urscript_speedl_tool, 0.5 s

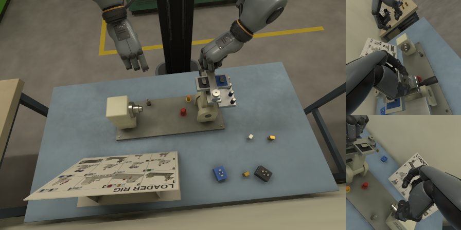R -133 434 370, 0 100 0, 35 0 -94, 17, tips 17 23 107, 26 69 109, 6 44 75, -13 40 66. L 105 474 381, 1 100 -1, 95 -1 32, 8, tips 16 -30 123, 25 -64 125, 6 -45 63, -14 -43 56. Base. Camera 752, -5 92 40, 100 5 0

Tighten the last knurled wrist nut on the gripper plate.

speedl(in_tool([0.000, 0.000, 0.000, 0.00, 0.00, 0.00]), a=5) # right
rq_move(211) # right
set_thumb([0.000, 0.000, 0.000]) # right
set_index([0.000, 0.000, 0.000]) # right
set_middle([0.000, 0.000, 0.000]) # right
set_ring([0.000, 0.000, 0.000]) # right
speedl(in_tool([0.005, -0.004, -0.001, 0.01, 0.00, 1.65]), a=5) # left
rq_move(255) # left
set_thumb([0.000, 0.000, 0.000]) # left
set_index([0.000, 0.000, 0.000]) # left
set_middle([0.000, 0.000, 0.000]) # left
set_ring([0.000, 0.000, 0.000]) # left
set_base([0.000, 0.000, 0.000])
